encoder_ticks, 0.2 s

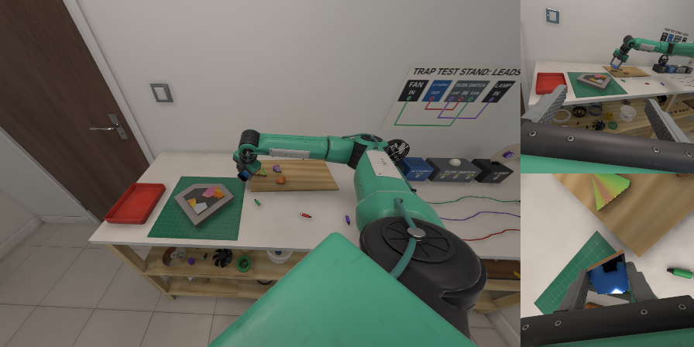R joints 70 60 -75 107 -118 79 123, 623 -351 949, 35 -7 -94, -91 -26 -32, 51. L joints -12 34 51 125 127 -87 136, 363 392 1134, 43 -90 -7, -90 -43 2, 110. Torso joints 655. Base. Head -37 41. Camera 120 -51 1455, 60 -46 -66, -61 -79 0
2846,2732,1192,3265,708,2948,3448,51,1913,2438,2627,3470,3492,1061,3599,110,655,0,0,2048,1622,2514

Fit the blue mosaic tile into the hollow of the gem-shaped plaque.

2875,2686,1162,3272,676,2927,3339,41,1914,2439,2627,3470,3492,1062,3601,110,654,0,0,2048,1623,2514
